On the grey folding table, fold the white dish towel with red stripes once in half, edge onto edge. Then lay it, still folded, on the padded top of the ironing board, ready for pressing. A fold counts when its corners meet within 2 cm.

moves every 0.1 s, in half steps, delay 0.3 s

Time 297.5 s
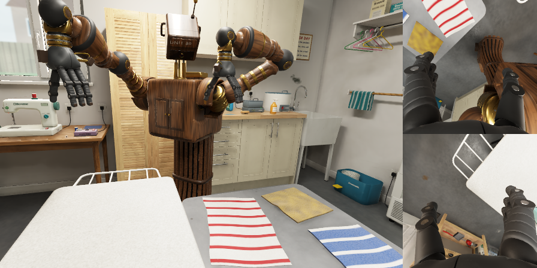C514 R398513405500600500588500452126t500425645i523574647m500574647r477574647e408480486 L522513464500600500412500548126t500576645i523426647m500426647r477426647e595469505

hold
R500496500e500496500 L500496500
R500486500e500488500 L500488500e500488500
R500476502e500476500 L500476502e500476500
R500464502e500466500 L500464502e500466502
R500454502e497474494 L500454502e497454508
R500448500e493486489 L500448502e492446515
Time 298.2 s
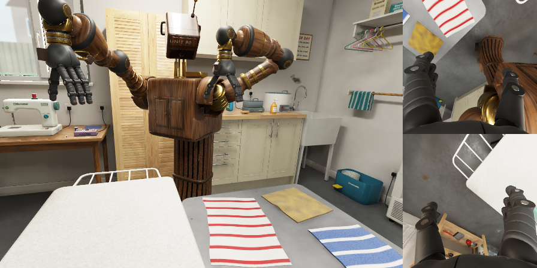C514 R398511405500600500588500452126t500425645i523574647m500574647r477574647e408478486 L522511463500600500412500548126t500576645i523426647m500426647r477426647e595467505

R500448500e495480491 L500448500e492446513
R500454500e498464498 L500454500e498454504
R500458500e500458500 L500458500e500460498
R500458500e500454502 L500458500e502460496
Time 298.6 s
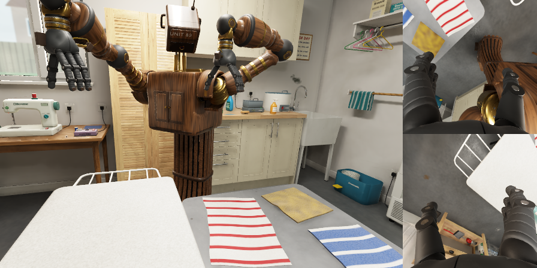C514 R398500405500600500588500452126t500425645i523574647m500574647r477574647e407473485 L522500464500600500412500548126t500576645i523426647m500426647r477426647e594457507

R500454500e500456500 L500456500e500456500
R500454500e500456500 L500456502e500456500
R500454500e500456500 L500454502e500456502
R500454500e500456500 L500454500e500456502
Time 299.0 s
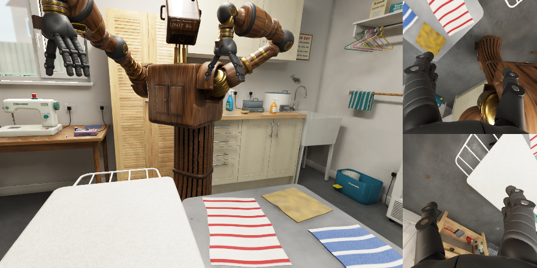C514 R398491405500600500588500452126t500425645i523574647m500574647r477574647e407464485 L522491464500600500412500548126t500576645i523426647m500426647r477426647e594447508

R500456500e500456500 L500454500e500456500
R500456500e500454500 L500454500e500456500
R500454500e500454500 L500456500e500456500
R500456500e502452502 L500458500e502460496
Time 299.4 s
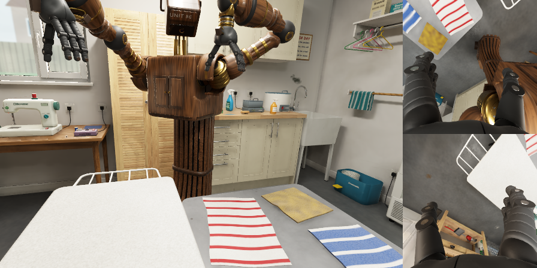C514 R398481405500600500588500452126t500425645i523574647m500574647r477574647e407454485 L522481464500600500412500548126t500576645i523426647m500426647r477426647e594437508

R500464500e503440506 L500464502e505468489
R500474500e507436511 L500474502e510480483
R502486500e505462509 L502486500e505490491
Re502490502
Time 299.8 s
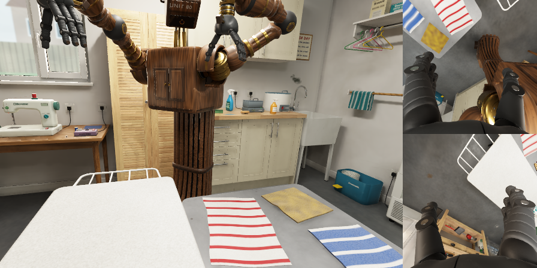C514 R398471405500600500588500452126t500425645i523574647m500574647r477574647e407444485 L522471464500600500412500548126t500576645i523426647m500426647r477426647e594428507

R500498500
hold
hold
hold
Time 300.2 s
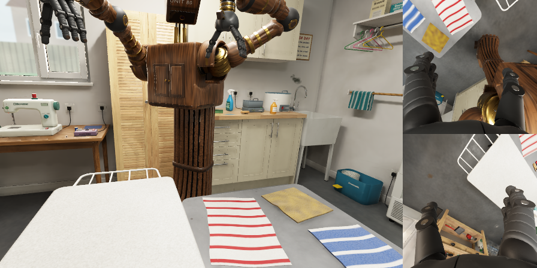C514 R398469405500600500588500452126t500425645i523574647m500574647r477574647e408436486 L522469464500600500412500548126t500576645i523426647m500426647r477426647e596425505

Li500498499r500498499
Li500490495r500490495
Li500486493r500486493
Li500480489r500480489
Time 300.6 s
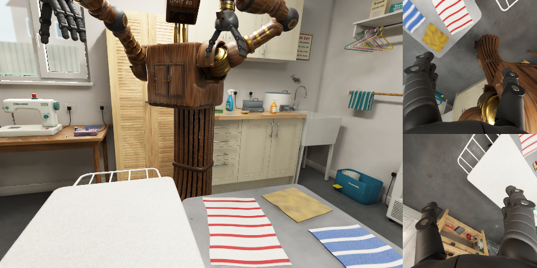C514 R398469405500600500588500452126t500425645i523574647m500574647r477574647e408436486 L522469464500600500412500548126t500576645i523426647m500426647r477426647e595425505

Li500485491r500485491
Li500487491r500487491
Li500491493r500491493
hold
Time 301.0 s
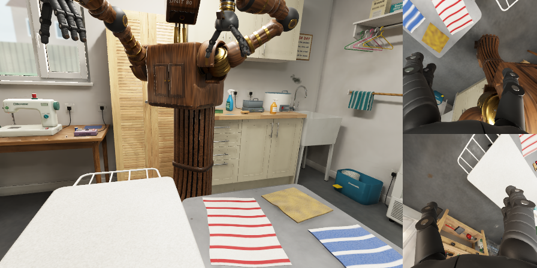C514 R398469405500600500588500452126t500425645i523574647m500574647r477574647e408436486 L522469464500600500412500548126t500576645i523408638m500426647r477408638e595425505

hold
hold
L498500498
L497500496500500502500
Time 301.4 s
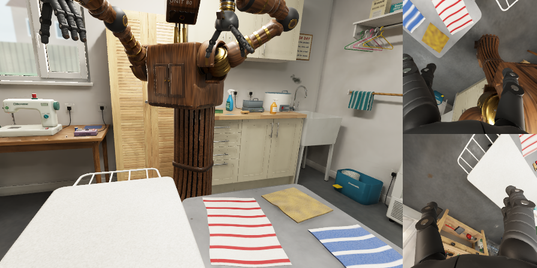C514 R398469405500600500588500452126t500425645i523574647m500574647r477574647e408436486 L522469464500600500412500548126t500576645i523398630m500426647r477398630e595425505

L495502491499498504500
L492502487499498504500
L490502483501498506500
L487504478501496506500
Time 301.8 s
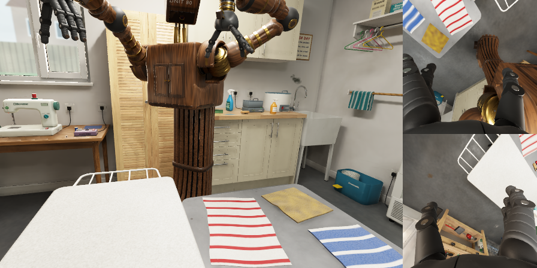C514 R398469405500600500588500452126t500425645i523574647m500574647r477574647e408436486 L521469463499600500412499548126t500576645i523398630m500426647r477398630e595425505

L485506474499496508500
L483506472501496508500
L482508469501494510500
L478510465500494512500
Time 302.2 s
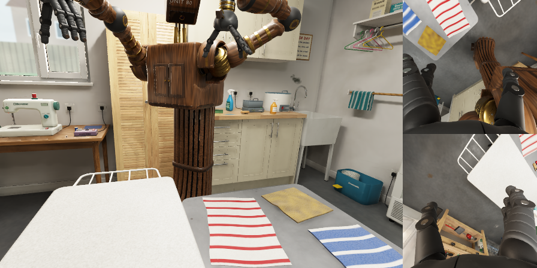C514 R398469405500600500588500452126t500425645i523574647m500574647r477574647e408436486 L519470458495600500411495546126t500576645i523398630m500426647r477398630e596426500

L477512461502494514500
L477516459502490514500
L474518454502490514500
R500500500 L470522452504488517500
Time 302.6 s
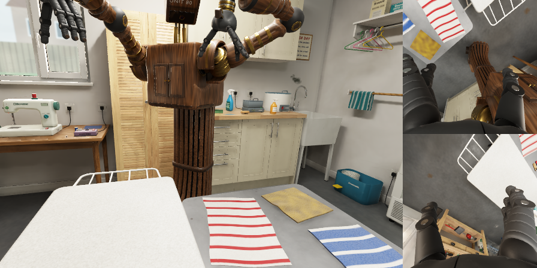C514 R398469405500600500588500452126t500425645i523574647m500574647r477574647e408436486 L514472451486599501410487542126t500576645i523398630m500426647r477398630e596429493

R498500502 L468524448504486517500
L469530446506486517500
L471534444508484519500
R502498500 L471538444508482519500
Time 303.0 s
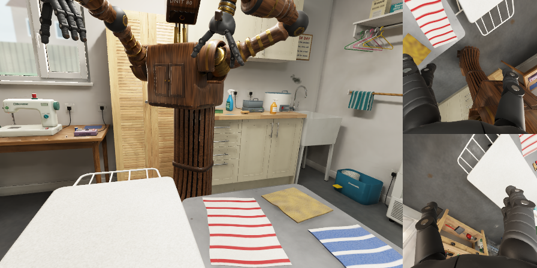C514 R398469405500600500588500452126t500425645i523574647m500574647r477574647e408436486 L508477441474597503409475534126t500576645i523398630m500426647r477398630e596435483

L473546442510478519500
L473552440510476519500
L474558438512476520500
L478566439514474518500
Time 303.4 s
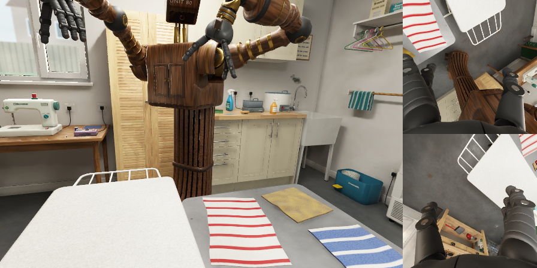C514 R398469405500600500588500452126t500425645i523574647m500574647r477574647e408436486 L502485428461592505410461520126t500576645i523398630m500426647r477398630e595443473

L479574441514470518500
L483582443514468518500
L487592444516466516500
L492604449520464517500
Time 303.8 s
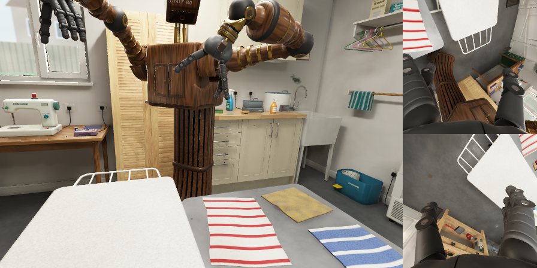C514 R398469405500600500588500452126t500425645i523574647m500574647r477574647e408436486 L496499414447585505415447498126t500576645i523398630m500426647r477398630e595458464

L495614457520464517500
L494614471520464517500
L489600489520468519500
L486580502517472522500
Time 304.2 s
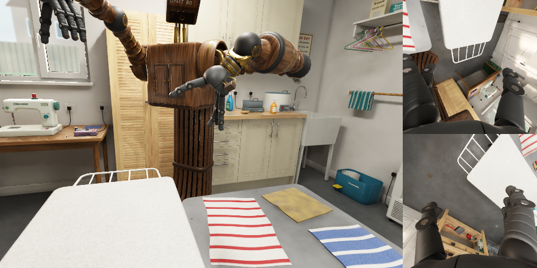C514 R398469405500600500588500452126t500425645i523574647m500574647r477574647e408436486 L494520402435576501427439469126t500576645i523398630m500426647r477398630e594479460

L485562510513474522500
L486550514513474522500
L488546515513474522500
L495544511512472520500
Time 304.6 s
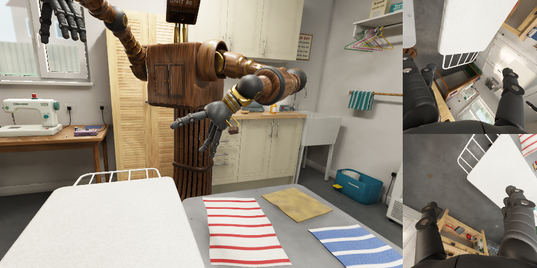C514 R398469405500600500588500452126t500425645i523574647m500574647r477574647e408436486 L491541400424565495447435446126t500576645i523398630m500426647r477398630e594493464

L499538510510470517500
L501530508508468513500
L499518508509470511500
L495508507507472507500
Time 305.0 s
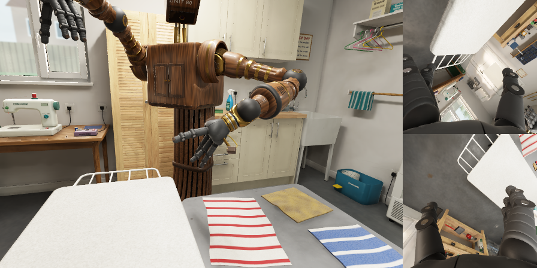C514 R398469405500600500588500452126t500425645i523574647m500574647r477574647e408436486 L489551403417553484471434431126t500576645i523398630m500426647r477398630e596493468

L493502505508472503500e495448475
L496500501510470501500
L505502491514464500500e491462479
L515500476518454504500e494480487
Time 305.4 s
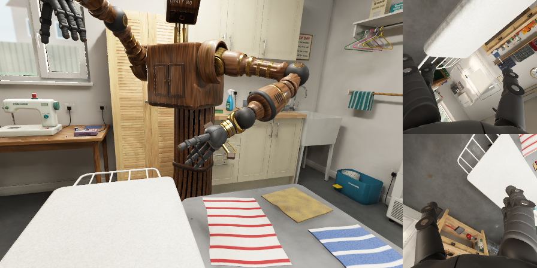C514 R398469405500600500588500452126t500425645i523574647m500574647r477574647e408436486 L488554404418548468493437423126t500576645i523398630m500426647r477398630e597487468

L529498459523440509500e499494496
L539494450528432518500e503510506
L547494448531428522500e506522513
L556498453533426524500e508530515
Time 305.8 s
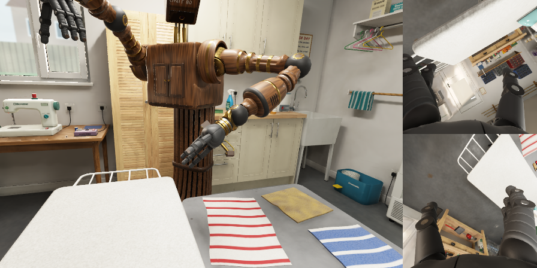C514 R398469405500600500588500452126t500425645i523574647m500574647r477574647e408436486 L491555400430551450519447418126t500576645i523398630m500426647r477398630e596479463

L559504463533424526500e505534521
L562510476533426526500e506538519
L562518488533428524500e504538519
L563526496533430524500
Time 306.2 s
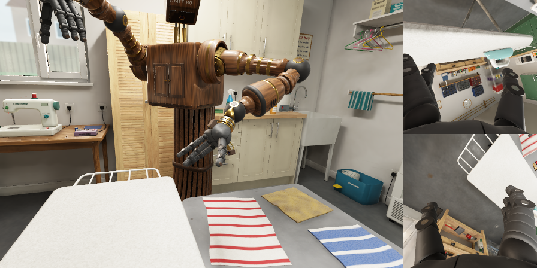C514 R398469405500600500588500452126t500425645i523574647m500574647r477574647e408436486 L503554388454556431569474433126t500576645i523398630m500426647r477398630e597483465

L562532502533430524500
L564536506533430522500
L563540510532430520500
L560544516530432520500
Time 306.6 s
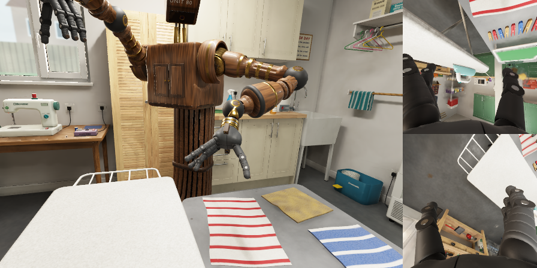C514 R398469405500600500588500452126t500425645i523574647m500574647r477574647e408436486 L517560386481568429597503477126t500576645i523398630m500426647r477398630e597491469

L554546523530432520500
L547544530530434518500
L536544535528438516500
L527542538528442514500
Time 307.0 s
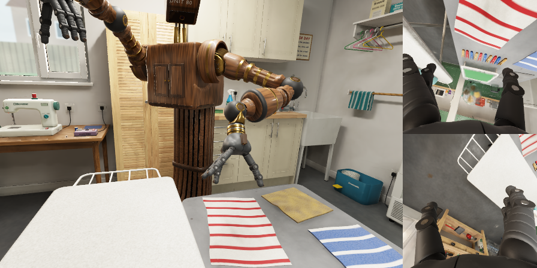C514 R398469405500600500588500452126t500425645i523574647m500574647r477574647e408436486 L531569389503582443593519531126t500576645i523398630m500426647r477398630e596501473

L519538541529446512500
L511534540527450511500
L504530535525452511500
L498522528521456513500
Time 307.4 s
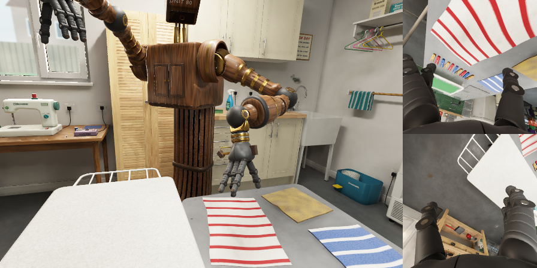C514 R398469405500600500588500452126t500425645i523574647m500574647r477574647e408436486 L538579398513593466566517573126t500576645i523398630m500426647r477398630e593512476

L494516519517462512500
L493512511515466510500
L492508503511470509500
L490506497507474511500
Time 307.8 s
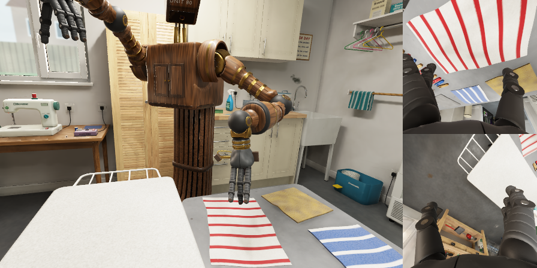C514 R398469405500600500588500452126t500425645i523574647m500574647r477574647e408436486 L538585405512599488535508593126t500576645i523398630m500426647r477398630e588520477

L491504495505476509500
L493502495505480509500
L495500493503484506500
L497500494501486504500
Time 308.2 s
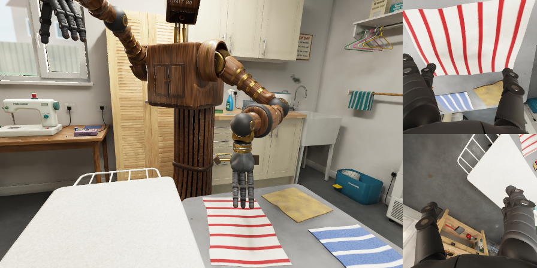C514 R398469405500600500588500452126t500425645i523574647m500574647r477574647e408436486 L536587406505600497513502599126t500576645i523398630m500426647r477398630e585523476

L497500496501490504500
L496498498499494504500
hold
hold
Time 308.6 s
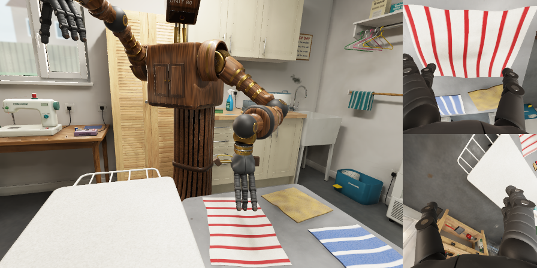C514 R398469405500600500588500452126t500425645i523574647m500574647r477574647e408436486 L535588404501600500501500600126t500576645i523398630m500426647r477398630e584525475

hold
hold
L500508498t500494500m500506500
L502514498t500488500m500512500
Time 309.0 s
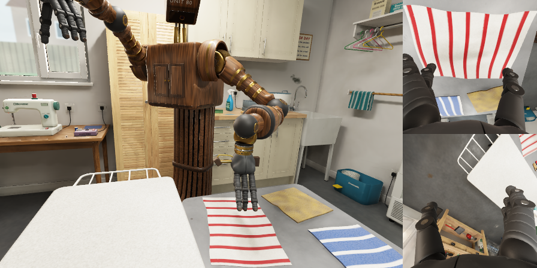C514 R398469405500600500588500452126t500425645i523574647m500574647r477574647e408436486 L535588404500600500499500600126t500576645i523398630m500426647r477398630e584524474

L502516498t500489500m500512500
L502518498t500490499m500511499
L502518498t500493500m500511500
L502516498t500494500m500511500
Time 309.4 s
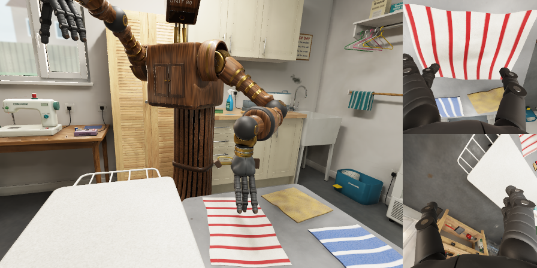C514 R398469405500600500588500452126t500425645i523574647m500574647r477574647e408436486 L535590404500600500499500600115t500567646i523398630m500435647r477398630e583526475

L502516498t500494500m500512500
L500518498t500493499m500512500
L500518498t500492499m500512500
L502516498502500500500t500492499m500505500
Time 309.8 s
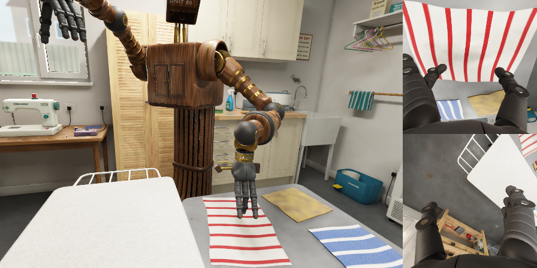C514 R398469405500600500588500452126t500425645i523574647m500574647r477574647e408436486 L535594403500600500499500600093t500559646i523398630m500449647r477398630e581529476

L502516498t500491500m500505500
L502516498t500491500
L500516498t500490500m500503500
L500516498t500499500i500499499m500505499r500499499
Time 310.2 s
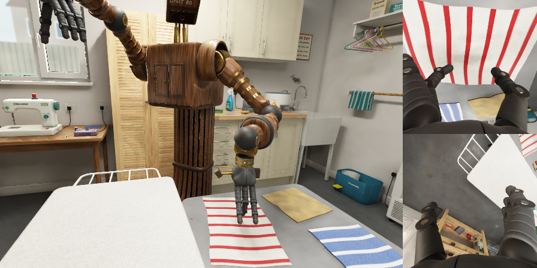C514 R398469405500600500588500452126t500425645i523574647m500574647r477574647e408436486 L536598403500600501499499600073t500551645i523398630m500460647r477398630e579531476

L502518498t500488499i500501501m500522496r500501501
L502518500t500499500i500499499m500502500r500499499
L500516500t500486498i500501500m500513497r500501500
L502516500t500499500i500498498m500489501r500498498
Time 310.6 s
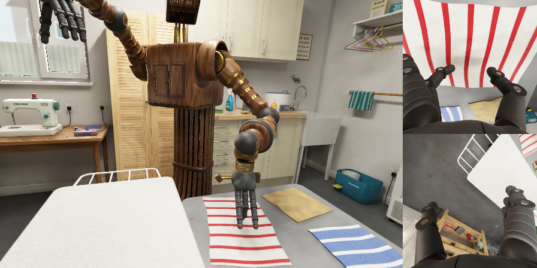C514 R398469405500600500588500452126t500425645i523574647m500574647r477574647e408436486 L536602402500600501499499600061t500543645i523399630m500465646r477399630e576534477

L502518500t500501500i500497497m500490501r500497497
L500518500t500504501i500497498r500497498
L500516500i500496496m500495501r500496496
L500516500i500497497r500497497
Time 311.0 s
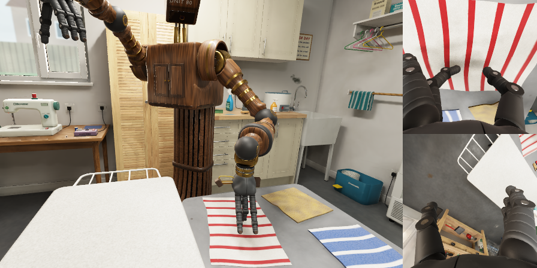C514 R398469405500600500588500452126t500425645i523574647m500574647r477574647e408436486 L536606402500600501499499600047t500535644i523401632m500471645r477401632e574536478

L500516500i500498498r500498498
L500516500
L500510500
hold
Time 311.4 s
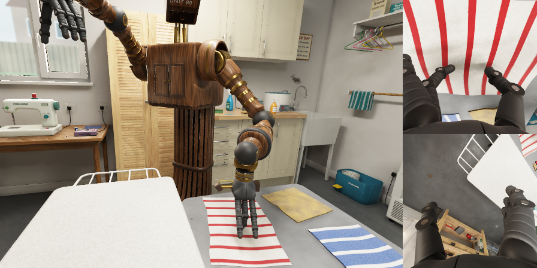C514 R398469405500600500588500452126t500425645i523574647m500574647r477574647e408436486 L536610402500600501499499600058t500539645i523398629m500463647r477398629e572538479

hold
hold
hold
L500500502
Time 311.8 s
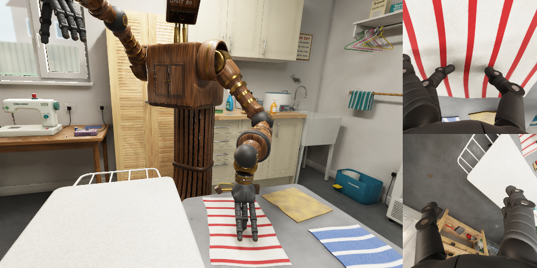C514 R398469405500600500588500452126t500425645i523574647m500574647r477574647e408436486 L536611402500600501499499600058t500539645i523397629m500463647r477397629e571540479

L500504502
L500506500
L500506500
L500506500
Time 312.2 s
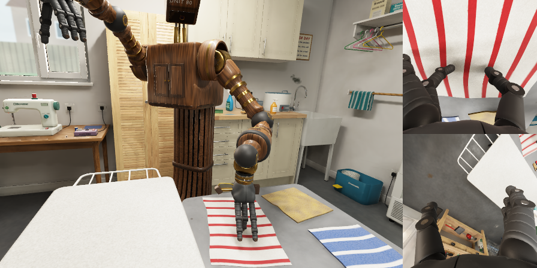C514 R398469405500600500588500452126t500425645i523574647m500574647r477574647e408436486 L536612402500600501499499600058t500539645i523397629m500463647r477397629e571540479

L500506500
L500506502500502500500
L500510502
L500512502
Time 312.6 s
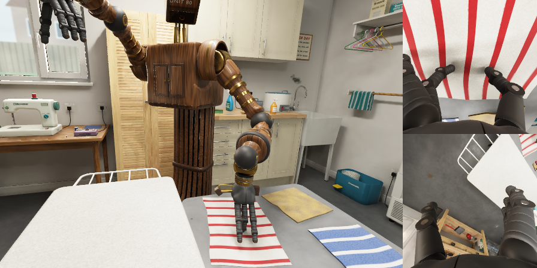C514 R398469405500600500588500452126t500425645i523574647m500574647r477574647e408436486 L536613402500600500499500600058t500539645i523397629m500463646r477397629e570540479

L500500500
hold
L500502500500500500500
hold
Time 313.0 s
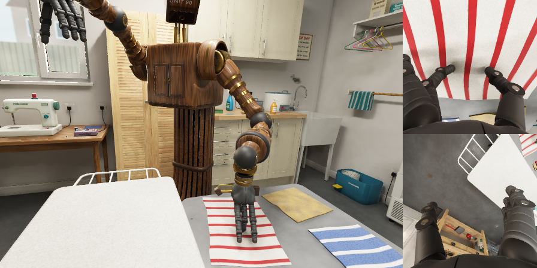C514 R398469405500600500588500452126t500425645i523574647m500574647r477574647e408436486 L536613402500600500500500600058t500539645i523397629m500463646r477397629e570540479

hold
hold
hold
L500504502
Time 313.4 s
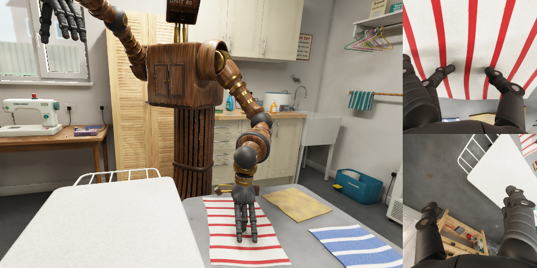C514 R398469405500600500588500452126t500425645i523574647m500574647r477574647e408436486 L536613402500600500500500600058t500539645i523397629m500463646r477397629e570540479

L500506502
hold
hold
hold
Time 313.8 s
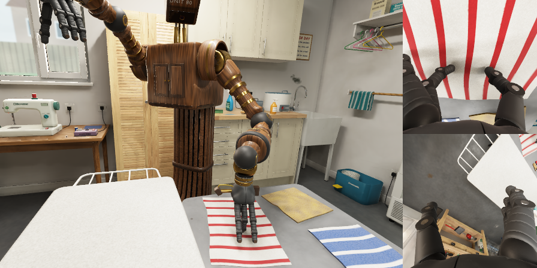C514 R398469405500600500588500452126t500425645i523574647m500574647r477574647e408436486 L536613402500600500500500600058t500539645i523397629m500463646r477397629e570540479

Lt500495500m500505501
Lm500505500
hold
L502508502t500495500m500505500
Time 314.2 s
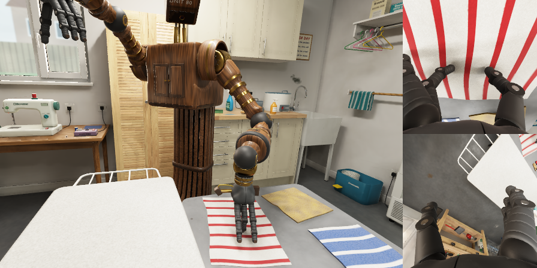C514 R398469405500600500588500452126t500425645i523574647m500574647r477574647e408436486 L536613402500600500500500600058t500539645i523397629m500463646r477397629e570540479

Lt500495500m500505500
L502506500t500495500
Lt500495500m500505500
Lt500495500
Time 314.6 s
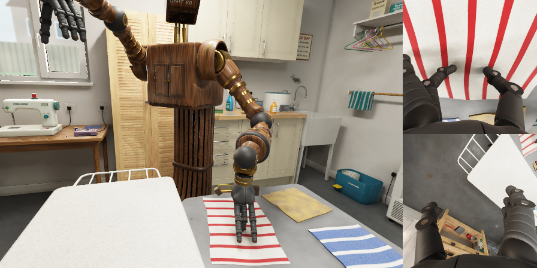C514 R398469405500600500588500452126t500425645i523574647m500574647r477574647e408436486 L536613402500600500500500600051t500535645i523397629m500467646r477397629e570540479

Lt500495500m500504500
Lt500495500m500504500
Lt500495500
Lt500495500m500504501
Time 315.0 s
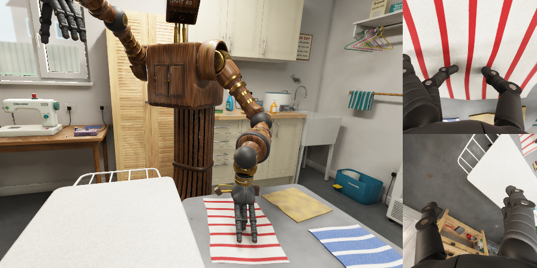C514 R398469405500600500588500452126t500425645i523574647m500574647r477574647e408436486 L536613402500600500500500600044t500531645i523397629m500470646r477397629e570540479

Lt500495500m500504501
Lt500495500m500504500
Lt500495500m500505500
Lt500495500m500505500
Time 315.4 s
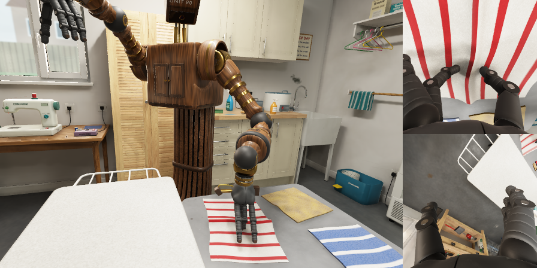C514 R398469405500600500588500452126t500425645i523574647m500574647r477574647e408436486 L536613402500600500500500600036t500528645i523397629m500474646r477397629e570540479

Lt500495500m500505500
Lt500495500m500505500
Lt500495500m500504500
Lt500495500m500504500
